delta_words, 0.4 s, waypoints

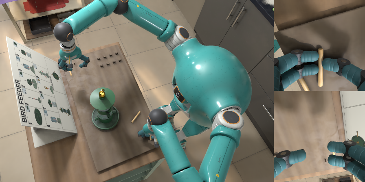R -227 881 581, 1 100 -1, -98 1 -21, 31, tips 0 -28 129, 12 20 131, -12 20 131. L 132 1008 301, 0 100 1, -100 0 -9, 4, tips 0 13 130, 12 -9 131, -12 -8 131. Base. Camera 1019, 6 88 47, 100 -7 0

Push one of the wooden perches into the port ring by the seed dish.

R left 56 down 53 away 41 ccw 11 close 11t500509500i500498500m500498500 L down 1 tipaway 0 close 4t500498498i500503498m500503498
